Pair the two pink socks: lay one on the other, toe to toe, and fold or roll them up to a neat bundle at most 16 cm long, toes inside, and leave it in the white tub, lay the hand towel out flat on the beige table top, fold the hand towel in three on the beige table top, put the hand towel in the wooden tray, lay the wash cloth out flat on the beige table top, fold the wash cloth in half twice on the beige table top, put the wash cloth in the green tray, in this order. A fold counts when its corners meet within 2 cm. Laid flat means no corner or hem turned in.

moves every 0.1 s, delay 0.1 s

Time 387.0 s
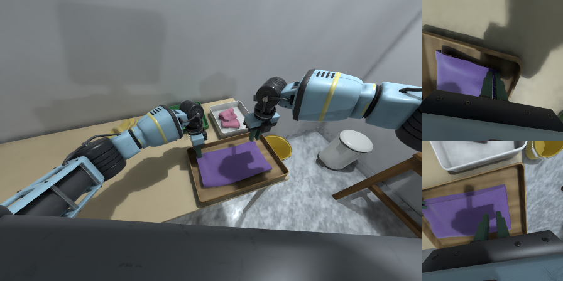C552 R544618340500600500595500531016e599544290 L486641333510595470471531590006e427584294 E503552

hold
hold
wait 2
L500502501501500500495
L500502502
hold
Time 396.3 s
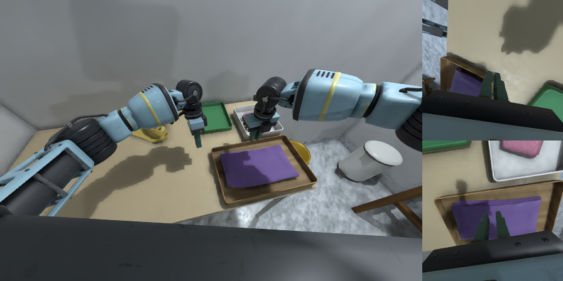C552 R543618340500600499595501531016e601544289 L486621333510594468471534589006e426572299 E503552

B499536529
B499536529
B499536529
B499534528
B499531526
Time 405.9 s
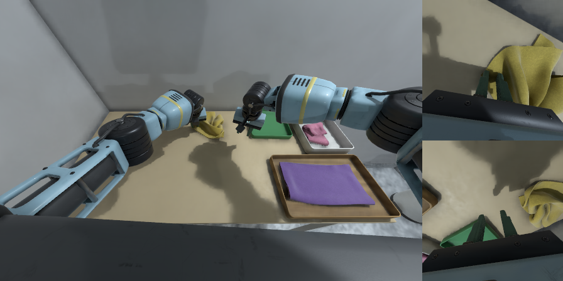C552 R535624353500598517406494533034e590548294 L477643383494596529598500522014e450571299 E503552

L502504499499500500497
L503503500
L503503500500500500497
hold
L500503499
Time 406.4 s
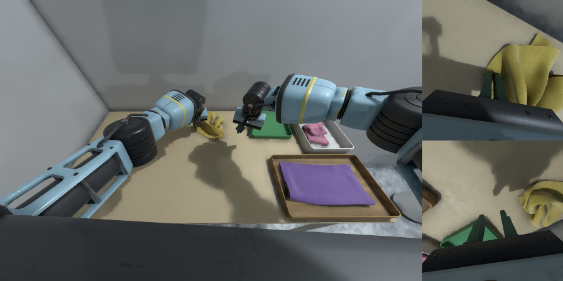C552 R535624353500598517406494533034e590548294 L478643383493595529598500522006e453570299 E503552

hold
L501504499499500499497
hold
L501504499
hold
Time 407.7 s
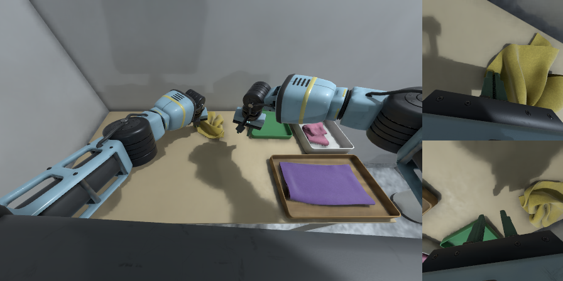C552 R535624353500598517406494533034e590548293 L478643383494596529598499522004e452570299 E503552

L498479497
L498475495500500500500
L497473494
L497473493
L496473491499499500500
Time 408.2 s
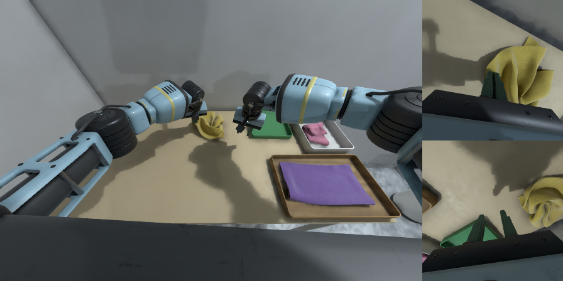C552 R535623353500598517406494533034e590548293 L477630380494595529598499522004e436564302 E503552

L495473490498497500500
L494474489498496499500
L494474488498496499500
L493476487497496500500
L494477487497495500500
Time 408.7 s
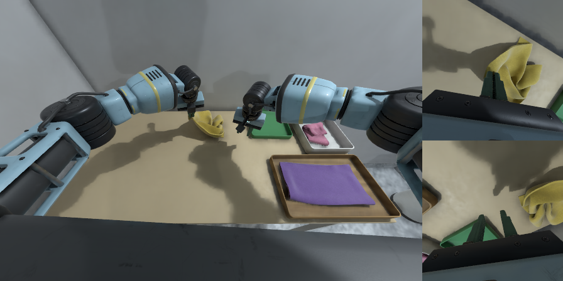C552 R535623353500598517406494533034e590548293 L475617375494596527596499527004e428558302 E503552

L494479485497495499500
L494479484497495499500
R500500500 L494480482497496499500
L495482480497495499500e485497497
L495486479497495499500
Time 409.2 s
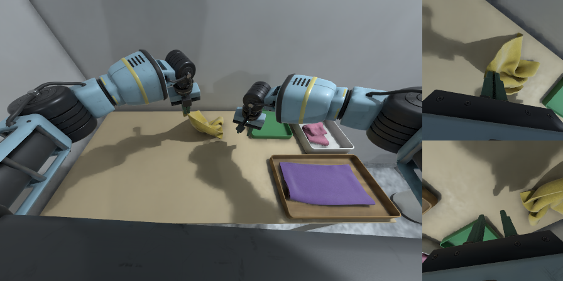C552 R535623353500598517406494533034e590548293 L472605366493597521594499535003e419553302 E503552

L496489480497496500500
L496491483498496500500
L497493486498497499500
L498496490498498499500
L500498494
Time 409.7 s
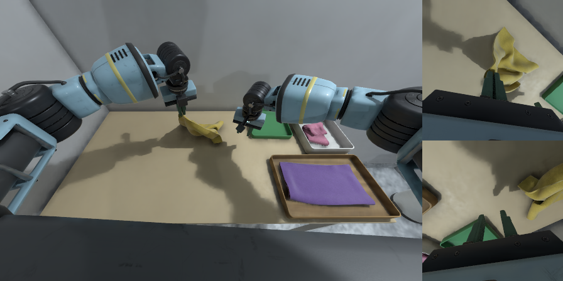C552 R535623353500598517406494533034e590548293 L469598356493598517591499542003e412552300 E503552

hold
hold
hold
hold
hold
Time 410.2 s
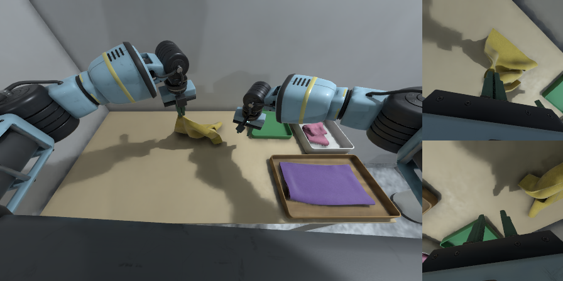C552 R535623353500598517406494533034e590548293 L469598355493598516590500543003e412552300 E503552

L500500500500499500500
hold
hold
hold
hold
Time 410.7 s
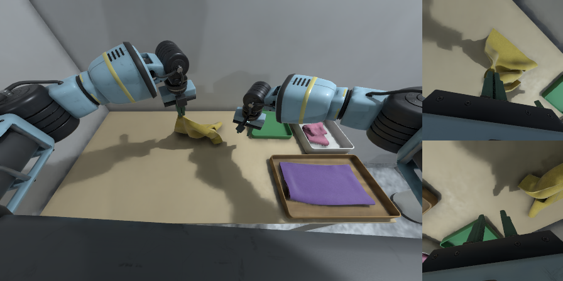C552 R535623353500598517406494533034e590548293 L469598355493598516590500543003e412552300 E503552

R500500500500501500500
R500501500499502501500
R499502500498503502500
R498502500498504503500
R496503500497506505500
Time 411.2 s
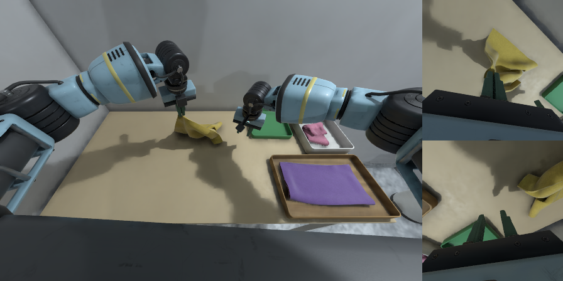C552 R535624353498599515407493536034e590549293 L469598355493598516590500543003e412552300 E503552

R496504500496508506500
R496505499495510508500
R495505499494511509500
R494505500494512509500
R493506500494513510500
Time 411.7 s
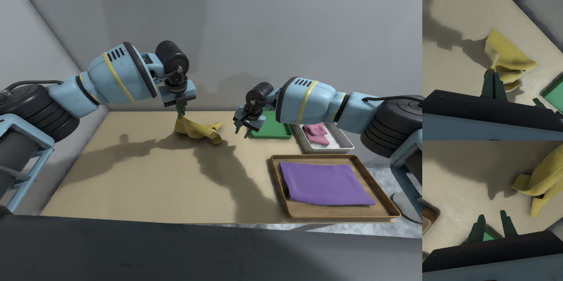C552 R532626353487599508417485553034e590553293 L469598355493598516590500543003e412552300 E503552

R492506500493513510500
R493506500493513510504
R493506501493513510500
R494507501493513510500
R493506502494513510500
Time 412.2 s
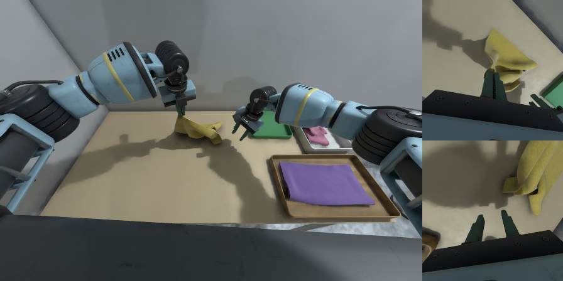C552 R529629353471596501434480572038e590559293 L469598355493598516590500543003e412552300 E503552

R494506501494513510500
R494505501493513510500
R494505501493513510500
R494505502494513510500
R495504502494513510500
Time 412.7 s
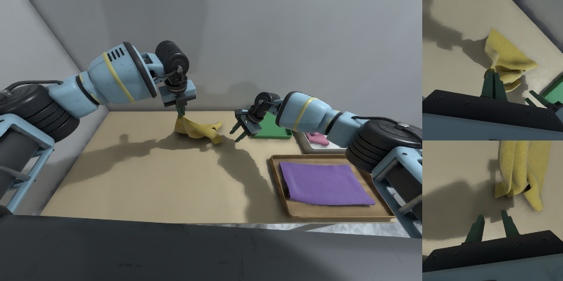C552 R525632353454589498458480589038e591565291 L469598355493598516590500543003e412552300 E503552

R494504501493513510500
R493504501493513510503
R493505502494513510500
R494505502494513511500
R495504502494513510500
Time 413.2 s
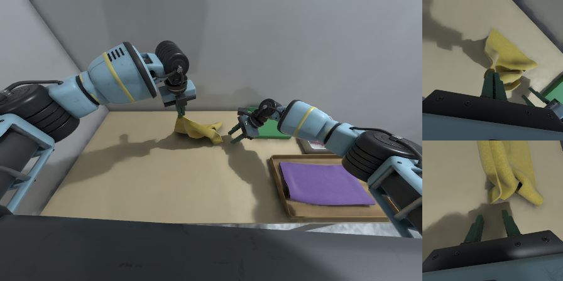C552 R522635354436577502487487598041e593573288 L469598355493598516590500543003e412552300 E503552

R496504503494512509500
R496503502495510508500
R496502501496508507500
R497502500496507505500
R498502500497505504500
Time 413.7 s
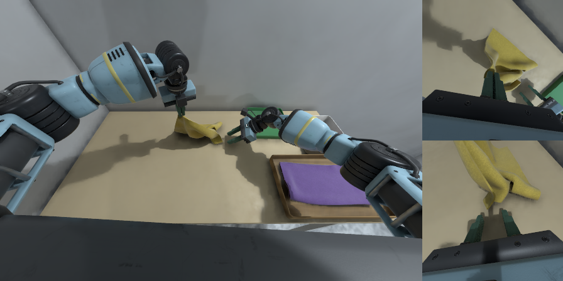C552 R519637355426567508508497600041e594578285 L469598355493598516590500543003e412552300 E503552

R498501501498503503500
R498501501499502502500
hold
hold
hold
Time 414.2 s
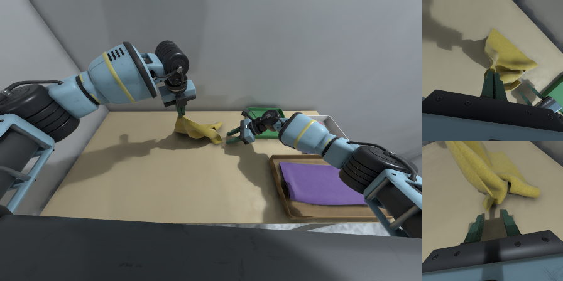C552 R518637356424564510513500599041e594580284 L469598355493598516590500543003e412552300 E503552

R498501498500500500496
R495501496
R491502494
R489503494e500498502
R487504495
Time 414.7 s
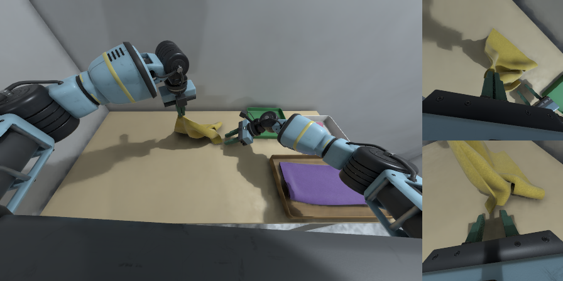C552 R515638353424564510513501599037e594579284 L469598355493598516590500543003e412552300 E503552

R488504499
R488504501
R489504502
R491503502
R495502501500500500495
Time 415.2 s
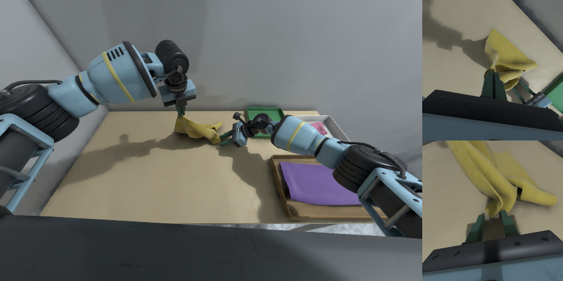C552 R509640353424564510513501599037e591580286 L469598355493598516590500543003e412551300 E503552

R498501501
R499500502500500500495
hold
R500500502500500500495
R500500502
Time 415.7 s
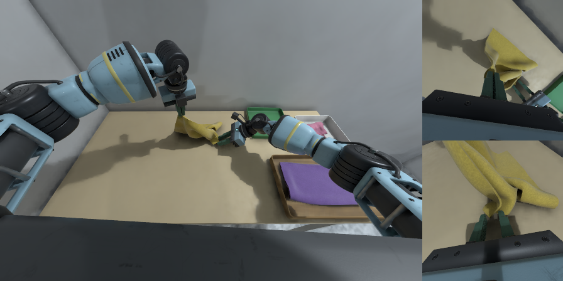C552 R508640354424564509513501599022e588580286 L469598355493598516590500543003e412552300 E503552

R500500502500500500495
R500500503
R500500503500500500495
hold
R500499500500500500497
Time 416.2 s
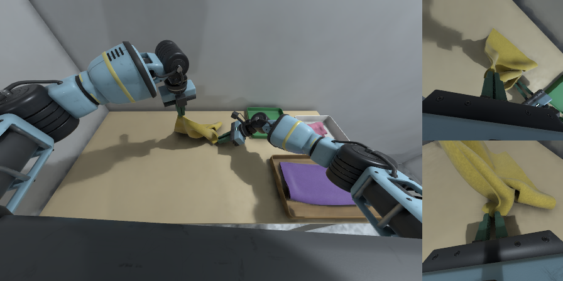C552 R508640355424564509513501599012e587581287 L469598355493598516590500543003e412552300 E503552

hold
R501500500500500500497
hold
R501500501
hold
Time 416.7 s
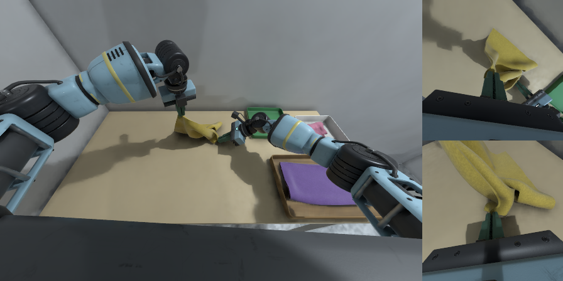C552 R508640355424564509513501599003e587580287 L469598355493598516590500543003e412552300 E503552

R500500500500500500497
hold
hold
R500500499500500500514
R499500498500500500528
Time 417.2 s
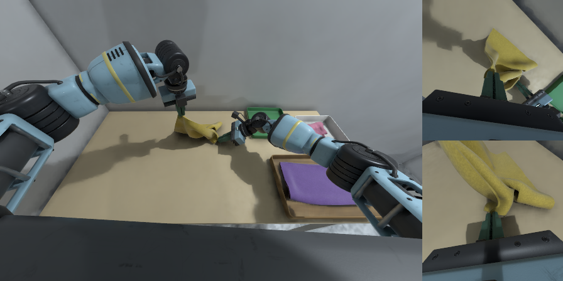C552 R509640355424564510513501599010e587580287 L469598355493598516590500543003e412552300 E503552

hold
R500501499500500500518
hold
R500500499
R500500499
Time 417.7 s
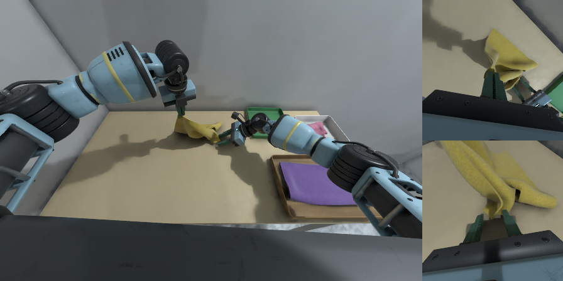C552 R508640355424564510513501599042e588581286 L469598355493598516590500543003e412552300 E503552

hold
hold
hold
R500497502500500500508
R501494504500500500515
R500494505
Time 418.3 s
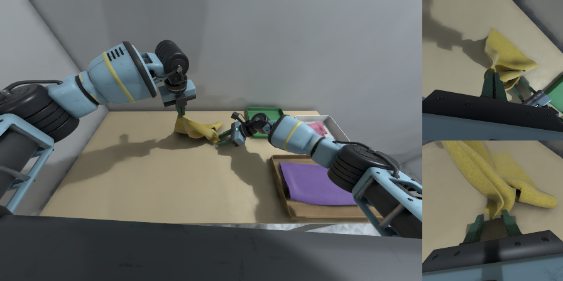C552 R508639355424564510513501599051e588580287 L469598355493598516590500543003e412552300 E503552

R500497504
hold
R499500501
R496500501
R493500501
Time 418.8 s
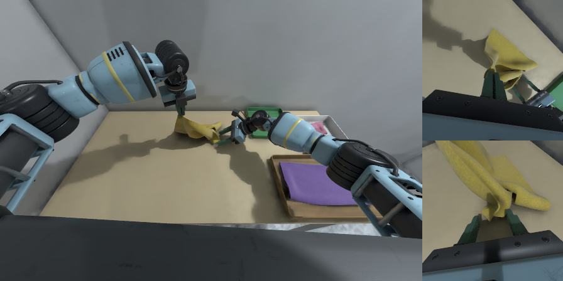C552 R508638357424564510513501599057e587580287 L469598355493598516590500543003e412552300 E503552

R492501501
R493501501
hold
R498500500
hold
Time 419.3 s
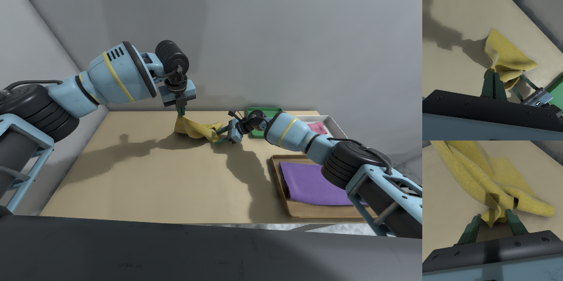C552 R505638357424564510513501599057e584580288 L469598355493598516590500543003e412552300 E503552

hold
hold
R500500500500500500495
hold
R500500500500500500495
hold
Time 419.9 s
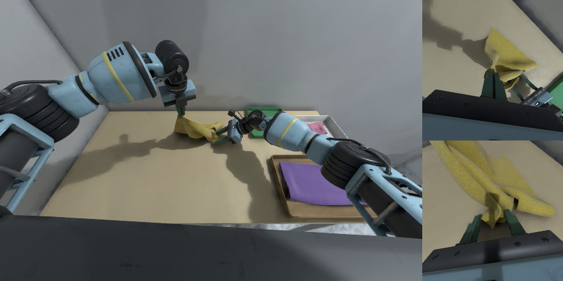C552 R505638357424564510513501599047e584580288 L469598355493598516590500543003e412552300 E503552

R500500500500500500497
hold
hold
hold
R500500500500500500495
hold
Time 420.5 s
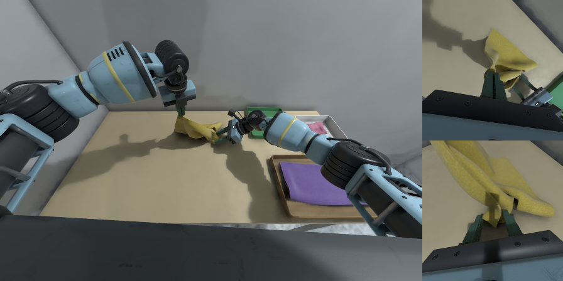C552 R505638357424564510513501599044e584580288 L469598355493598516590500543003e412552300 E503552

R500500499500500500495
hold
R500500500
hold
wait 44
R500500500500500500495
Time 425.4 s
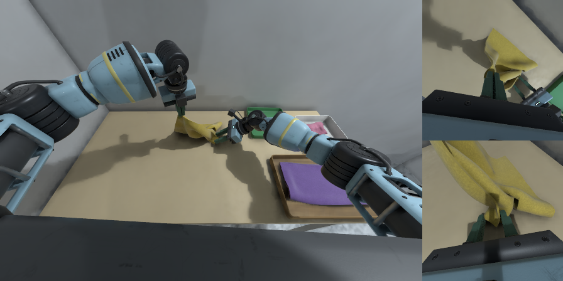C552 R505638357424564510513501599034e584580288 L469598355493598516590500543003e412552300 E503552

hold
R500500500500500500495
R500500500500500500495
R500500500500500500495
hold
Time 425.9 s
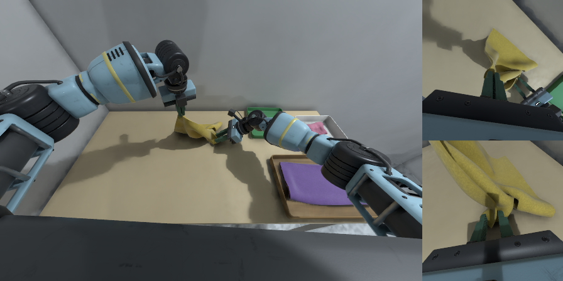C552 R505638357424564510513501599022e584580288 L469598355493598516590500543003e412552300 E503552

hold
hold
R500500500500500500495
hold
R501501499500500500495
hold
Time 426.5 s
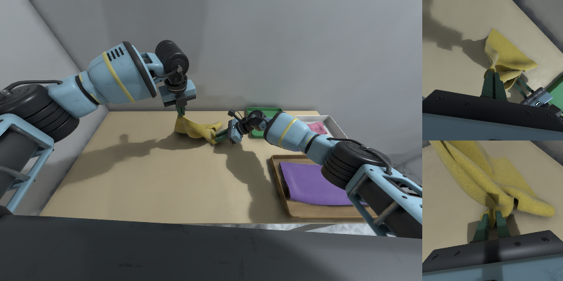C552 R505638357424564510513501599012e584580288 L469598355493598516590500543003e412552300 E503552

R500500500500500500497
hold
hold
hold
R500500500500500500497
hold
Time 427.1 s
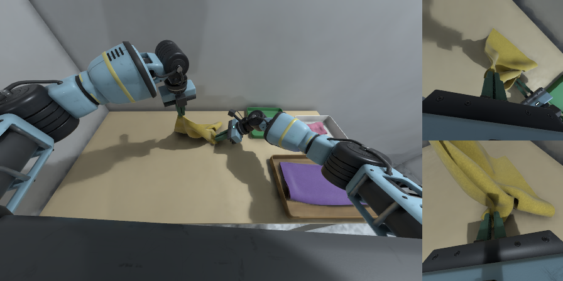C552 R505638357424564510513501599008e584580288 L469598355493598516590500543003e412552300 E503552

R500501500
hold
R500500500500500500497
R501499499
hold
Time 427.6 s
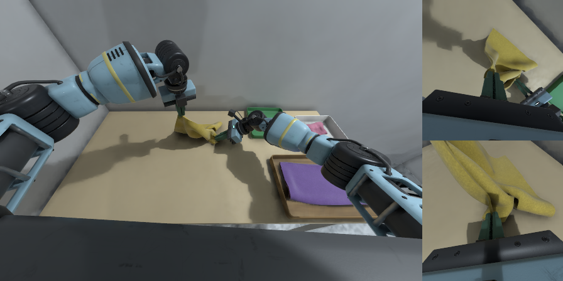C552 R505639357424564510513500599003e584580288 L469598355493598516590500543003e412552300 E503552

R500500500500500500505
hold
R500500500
hold
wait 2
R500499500500500499500
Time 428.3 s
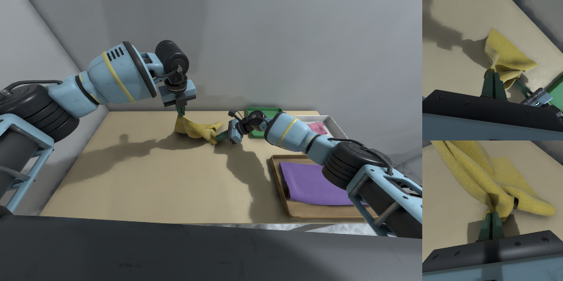C552 R505638357424564510513500599003e584580288 L469598355493598516590500543003e412552300 E503552

R501497499 L500499500
R502495500500500498500 L500497500500499500500
R503493500500500498500 L499495501500498500500
R505489501499500497500 L499494501500498500500
R506486501499499496500 L499493500500497500500
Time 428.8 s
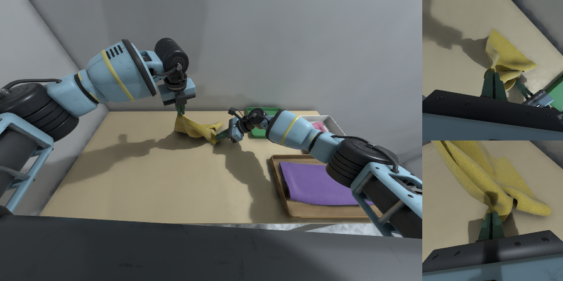C552 R507635357426567510513500599003e587576289 L469596355493599516589500545003e412551300 E503552

R506481500499499495500 L500490500499497500500
R508477500499499494500 L499487501499496500500
R509475500499499493500 L499486501500496500500
R508476500499498492500 L499486501500496499500
R508475500499498492500 L499485501499495499500
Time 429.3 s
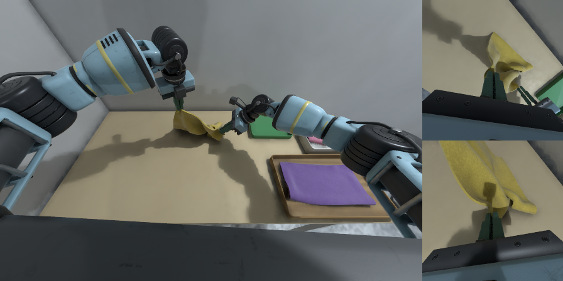C552 R510624357434574507511500599003e590568291 L469590355492599515586500551003e413548300 E503552

R508473501499499492500 L499484501499495500500
R510471501499499491500 L500484501500496500500
R511469502499499491500 L501483501500496500500
R513467503499498490500 L501480503499495500500
R514466503499498490500e495469503 L502480504499495500500e508483501
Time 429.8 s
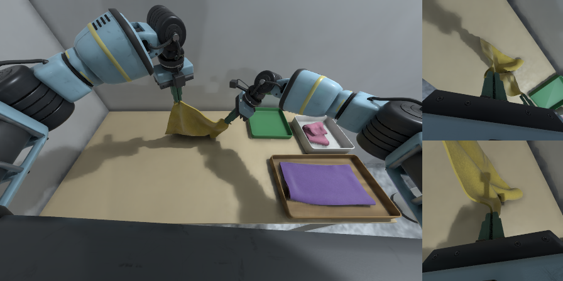C552 R517607358448586504509500600003e590551293 L469580356491599512581500559003e416542301 E503552

R514463503499498489500 L502480504500495500500e507479500
R514462502499498489500 L502480504500495500500
R512462501499498489500 L503480504500496499500
R511462501499499490500 L505480504500496499500e510484500
R509463502499499490500 L504481504500496500500e511480499
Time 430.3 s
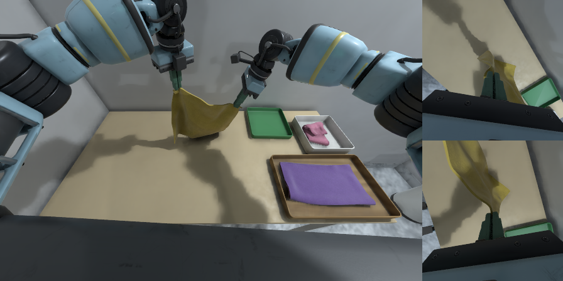C552 R524586359466594502506500600003e586535294 L470568358491599511576499565003e421533301 E503552

R508465503499499491500 L502482503500496500500
R506464503500499491500 L502483503500497500500
R506468502499499492500 L501487503500497500500
R506468502499499493500 L502487502500497500500
R505472502500499494500 L502488501e506488498
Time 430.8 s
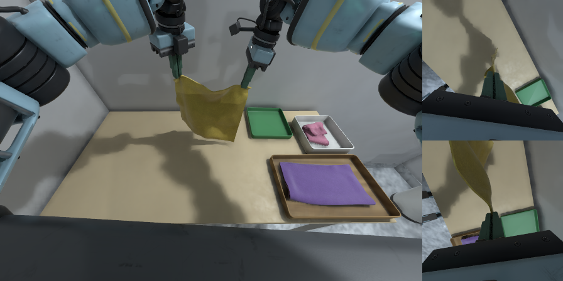C552 R527569360480598500504501600003e578526294 L471561360491599511572499569003e425528301 E503552

R503476502500499494500 L502490501500498500500
R502481502500499495500 L502492501e505490498
R501484502500499497500 L502494501500499500500
R501489501500500498500 L501495501
R501492500 L501497500
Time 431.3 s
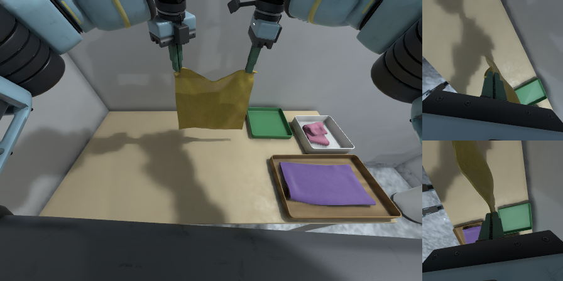C552 R529557361488599500503500600003e569519293 L472556360490599510570500571003e428522300 E503552

R501495500500500499500 L501498500
R500498500
hold
hold
hold
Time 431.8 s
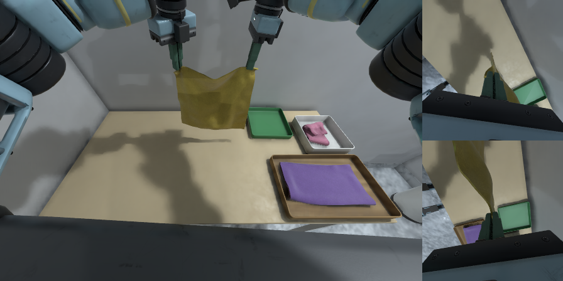C552 R529556361490599500503500600003e567518293 L473555361490599510570500571003e428522300 E503552

L500500500500499500500
hold
hold
hold
hold
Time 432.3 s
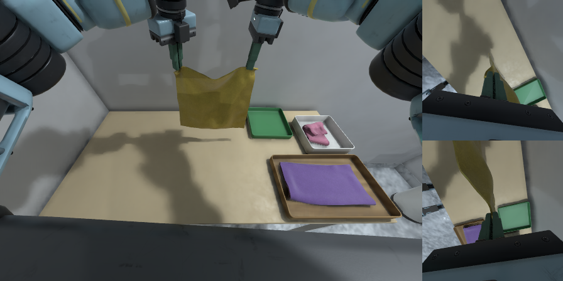C552 R529556361489599500503500600003e567518293 L473555361490599510570500572003e428522300 E503552

hold
hold
hold
hold
hold
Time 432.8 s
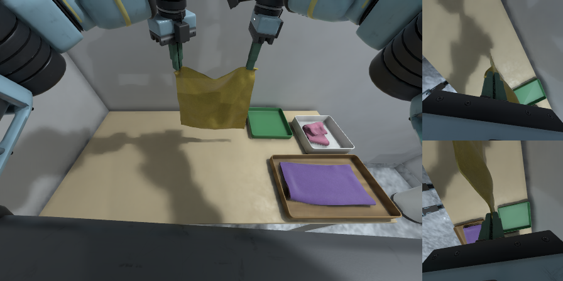C552 R529556361489599500503500600003e567518293 L473555361490599510570500572003e428522300 E503552

hold
hold
hold
hold
hold
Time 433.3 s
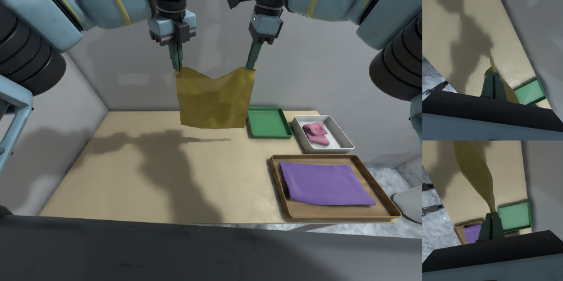C552 R529556361489599500503500600003e567518293 L473555361490599510570500572003e428522300 E503552

hold
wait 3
R500500501 L500500502
R500501503501500500500 L500500504
R500501505502500500500 L500501506
R500501507503499500500 L499503507
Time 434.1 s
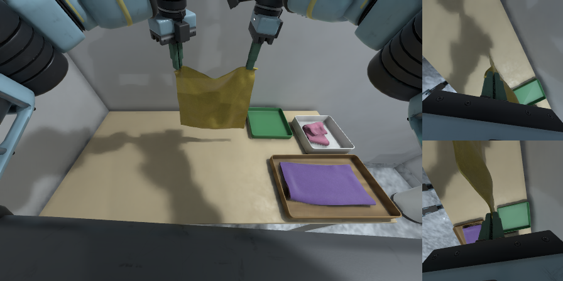C552 R529556362489599501503499600003e567519293 L473556362490599510570500572003e430522300 E503552

R500503510504499500500 L499504509
R501505512505500500500 L499504512
R501506513506500500500 L499505514
R502506513507500500500 L499507514
R502509512506500500500 L499509512
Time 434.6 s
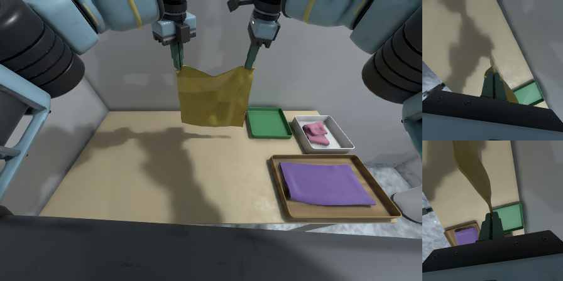C552 R529558368489599510503491600003e566520294 L472558368490599510570500572003e435523300 E503552

R502512510505500500500 L498510511
R501515507 L498513507
R501518503502500500500 L498517503
R500522499 L498522500
R501525497501500500500 L498526498
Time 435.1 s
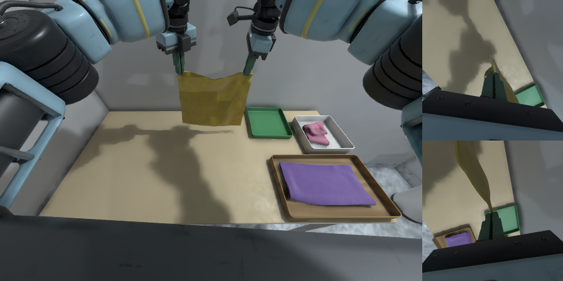C552 R530568371490598516503484599003e571524295 L471567372490599510570500572003e437528302 E503552

R501527496502500499500 L499527495499500499500
R501527494e516504498 L499526493
R500525489501500500500 L499524489
R500522485501500500500 L499522484
R500522480501500500500 L500523480
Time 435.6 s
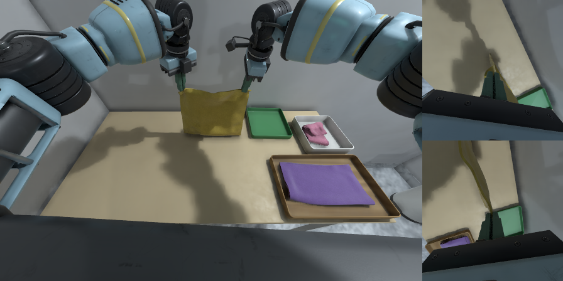C552 R530582367491598519503482598003e581528294 L471581367491599510570500571003e427535302 E503552

R500520477502500500500 L501521477499500499500
R500520476502500499500 L500520476
R500520476 L499520476
R500520475501500500500 L499521476
R500521474501500500500 L501521476
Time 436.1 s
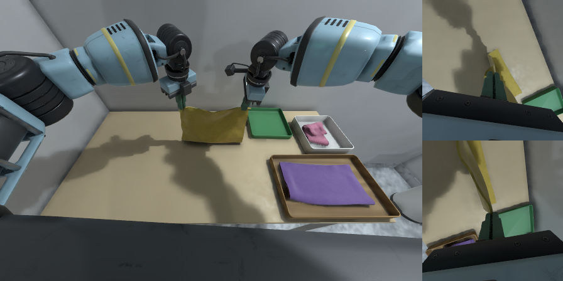C552 R530593355492597521503479598003e590528292 L471592355492599509570499571003e417540301 E503552

R500522475501500499500 L502523476499500499500
R499523476502500499500 L501523478
R499523477 L499524478
R500523477501501500500 L500523476499500499500
R500523475502501500500e507502497 L500524474
